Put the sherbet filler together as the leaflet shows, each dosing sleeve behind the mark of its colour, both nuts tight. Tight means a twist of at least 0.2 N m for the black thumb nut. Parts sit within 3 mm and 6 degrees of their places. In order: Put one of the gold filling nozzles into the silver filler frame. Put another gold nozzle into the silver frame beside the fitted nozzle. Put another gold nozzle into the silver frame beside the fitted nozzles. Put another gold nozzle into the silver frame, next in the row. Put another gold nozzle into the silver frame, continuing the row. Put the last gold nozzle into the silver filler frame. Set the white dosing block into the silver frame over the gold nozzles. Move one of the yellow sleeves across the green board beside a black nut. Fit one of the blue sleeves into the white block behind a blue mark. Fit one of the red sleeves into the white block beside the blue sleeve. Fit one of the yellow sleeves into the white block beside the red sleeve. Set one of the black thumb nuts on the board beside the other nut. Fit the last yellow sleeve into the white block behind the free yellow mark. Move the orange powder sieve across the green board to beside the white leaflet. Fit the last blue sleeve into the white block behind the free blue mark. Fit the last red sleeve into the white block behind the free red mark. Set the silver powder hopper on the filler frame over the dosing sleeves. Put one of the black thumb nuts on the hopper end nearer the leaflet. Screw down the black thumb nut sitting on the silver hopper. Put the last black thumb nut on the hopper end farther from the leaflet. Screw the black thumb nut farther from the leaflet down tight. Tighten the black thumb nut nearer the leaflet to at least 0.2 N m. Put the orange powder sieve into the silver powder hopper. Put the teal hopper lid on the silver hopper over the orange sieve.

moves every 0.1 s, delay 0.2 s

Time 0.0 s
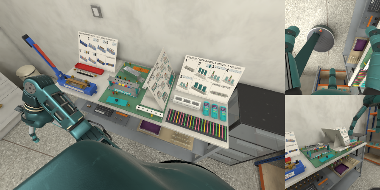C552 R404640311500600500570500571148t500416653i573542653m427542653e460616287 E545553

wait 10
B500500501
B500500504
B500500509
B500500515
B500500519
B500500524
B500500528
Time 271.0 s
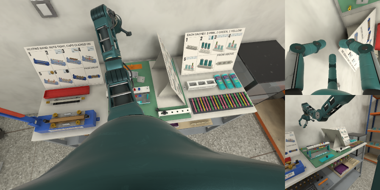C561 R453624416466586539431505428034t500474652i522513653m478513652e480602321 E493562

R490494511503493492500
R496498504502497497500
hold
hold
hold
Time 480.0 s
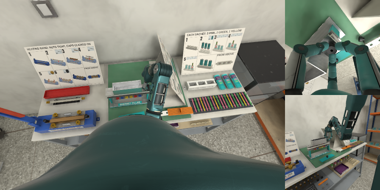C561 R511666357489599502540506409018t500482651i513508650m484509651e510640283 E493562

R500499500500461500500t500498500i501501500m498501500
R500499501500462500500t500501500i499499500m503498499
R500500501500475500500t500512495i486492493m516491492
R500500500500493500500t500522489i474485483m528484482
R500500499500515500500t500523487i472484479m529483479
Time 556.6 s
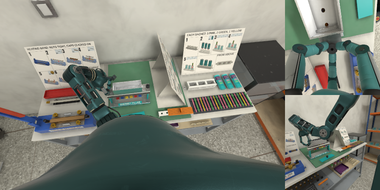C561 R449666348516599497440508420018t500481650i515508650m486508650e470631287 E493562

Rt500522487i471483477m529484478
Ri471483478
hold
Rt500517491i477487485m522488485
R501500500500500500500t500506497i492495496m508495496
R501500501500498500500t500499500i501500500m500500501
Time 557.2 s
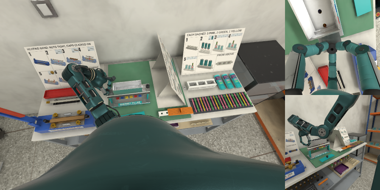C561 R449666348517599497437508423017t500481650i514508650m486508650e469630288 E493562

R502500500500484500500t500499500m499500500
R502500499500468500500t500498500i501501500m499501500
R501500499500458500500m500500499
R501499499500459500500t500500501i498499500m503498500
R501499500501474501500t500511496i484491492m516491492
R500500500501493501500t500522489i472484481m528484481
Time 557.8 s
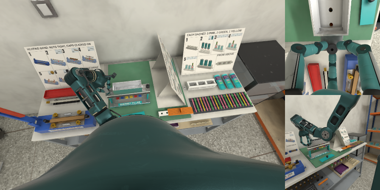C561 R450666348517599501461508408023t500479650i517510651m484509651e474635283 E493562

R500501501500515500500t500524486i470483477m531482475
R499501501499531500500t500517491i476486484m525485483
R499501501500540500500t500514493i480489487m521488486
R499500501500540499500t500510495i485491491m516491490
R499500501500526499500t500504498i494497497m506497497
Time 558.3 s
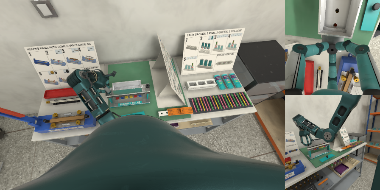C561 R449666348516599503470507405018t500482650i514508650m485508650e474635283 E493562

R499500501500508499500t500500499i500500501m499500500
R500500500500485500500t500499500i501500500
R500500499500468500500t500499500i501500500m499501500
R500500498500459500500t500499500i500500499
R500500499500460500500t500498502i498499500m501499500
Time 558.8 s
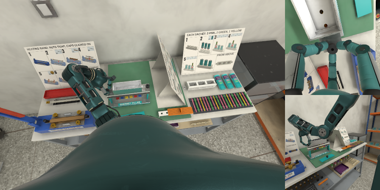C561 R449666348517599498444508418022t500480650i516509651m484509651e470631287 E493562

R501500500501474501500t500507498i487492494m513493494
R501500500501493501500t500518492i475486485m524486485
R500500501500515500500t500525486i468482476m530483477
R500501503499532500500
R500500503500541500500i471483477m528484478
